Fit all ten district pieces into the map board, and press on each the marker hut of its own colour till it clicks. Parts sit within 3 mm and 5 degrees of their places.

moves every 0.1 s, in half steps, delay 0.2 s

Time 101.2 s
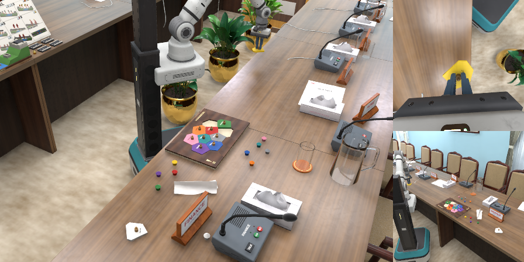C537 R597755818501600500406500534012e542628787

R404496559500462500500
R413496552502468501500
R429496546502476501500
R443496537501482503500
R461498525499488502500
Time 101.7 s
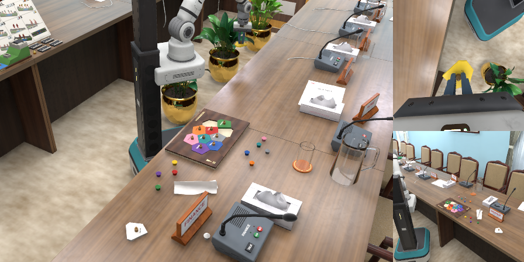C537 R572754834501600500400501502012e529623794

R474498515500492500500
R486498507
hold
R500500500
hold
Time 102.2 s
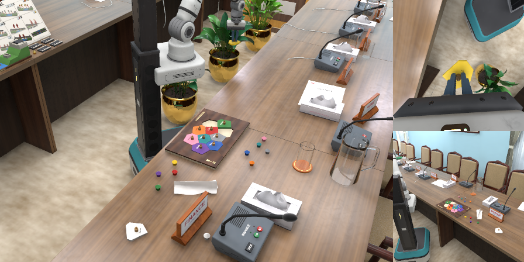C537 R567754837500600500400500497012e526622796

hold
B496500505
B488500513
B480499526
R496498500 B472499539
B464499550
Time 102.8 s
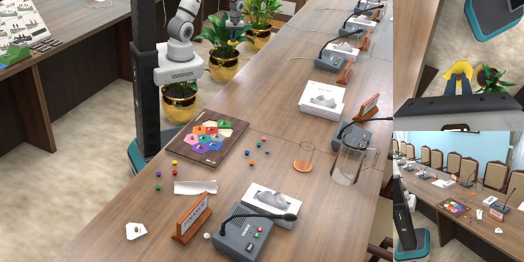C537 R561754836500600500400500495012e521622795

R497500501 B457499562
B451499573
R497498501 B447499583
R499500502500498500500 B444498594
B442497604
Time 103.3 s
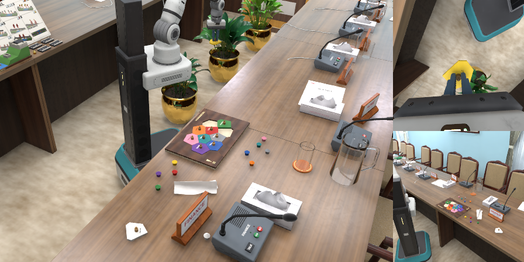C537 R527754836500600500402500481012e494622789

R498498499 B441496610
B440496613
B442495615
B445495614
B448493611
